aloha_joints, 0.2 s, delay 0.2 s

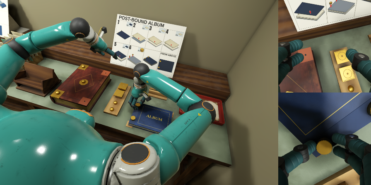R joints 77 51 -59 107 -100 96 104, 444 -140 43, 0 -1 -100, -82 57 -1, 24, tips 0 -21 145, 12 19 146, -12 21 146. L joints 90 50 -48 108 -117 90 -36, 561 70 243, 59 -18 -79, -30 -95 0, 66, tips 0 42 145, 12 -41 147, -12 -41 146. Torso joints 467. Base. Camera -59 -245 676, 68 14 -72, 28 -96 7
[1.569, 0.864, -0.833, 1.880, -2.046, 1.563, -0.626, 0.52, 0.000, 0.042, 0.145, 0.012, -0.041, 0.147, -0.012, -0.041, 0.146, 1.343, 0.896, -1.030, 1.869, -1.741, 1.671, 1.821, 0.19, 0.000, -0.021, 0.145, 0.012, 0.019, 0.146, -0.012, 0.021, 0.146, 0.467, 0.000, 0.000, 0.000]

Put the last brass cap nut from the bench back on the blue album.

[1.569, 0.864, -0.833, 1.881, -2.046, 1.562, -0.626, 0.52, 0.000, 0.042, 0.145, 0.012, -0.041, 0.147, -0.012, -0.041, 0.146, 1.376, 0.910, -1.071, 1.865, -1.717, 1.638, 0.922, 0.19, 0.000, -0.021, 0.145, 0.012, 0.019, 0.146, -0.012, 0.020, 0.146, 0.467, 0.000, 0.000, 0.000]
